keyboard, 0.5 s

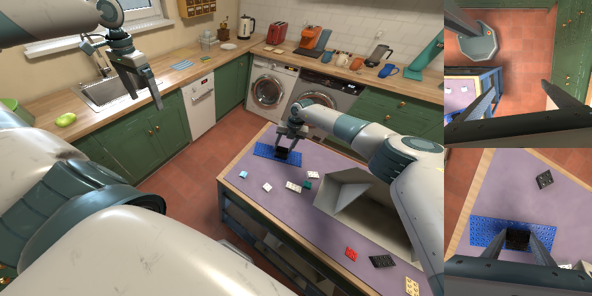R 326 625 501, 0 100 -1, 94 0 -34, 62. L -288 325 495, 0 100 0, -86 0 51, 128. Base. Camera 1529, 0 78 63, 100 0 0

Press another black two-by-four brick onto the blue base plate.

R> f4 s1 x10
